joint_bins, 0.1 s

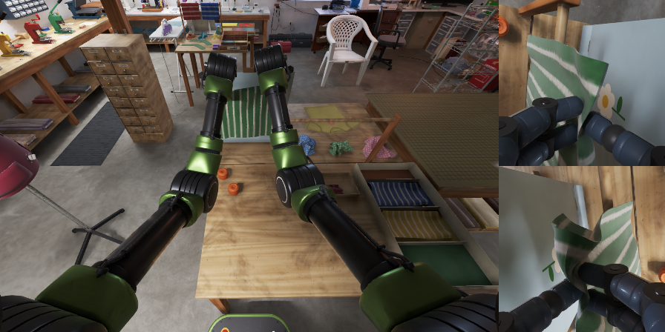R joints -15 61 72 -20 -66 -165, 856 -67 510, 49 -4 -87, -87 6 -49, 0, tips 0 -8 143, 12 6 145, -12 7 145. L joints -14 58 75 -18 -65 -165, 854 88 492, 49 3 -87, 87 7 49, 0, tips 0 9 143, 12 -8 145, -12 -8 145. Torso joints 677. Base. Head 0 48. Camera 116 0 881, 67 0 -75, 0 -100 0

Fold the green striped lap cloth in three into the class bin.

128 134 114 126 138 131 0 128 128 128 128 128 128 128 128 128 129 134 116 127 136 130 0 128 128 128 128 128 128 128 128 128 128 128 128 128 128 128
